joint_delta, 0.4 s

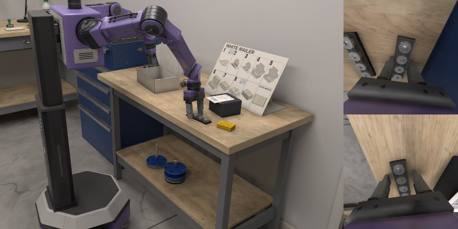R joints 123 51 15 98 -67 -51 121, 475 -425 18, 3 -14 -99, 97 25 0, 58. L joints 100 21 1 47 9 -52 4, 642 437 18, 14 2 -99, -13 99 0, 37. Torso joints 770. Base. Camera -316 -1701 670, 42 81 -40, 89 -45 2

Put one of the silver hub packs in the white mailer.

R505502498503499499500500 L615533532603396486562490 T499 B500500500
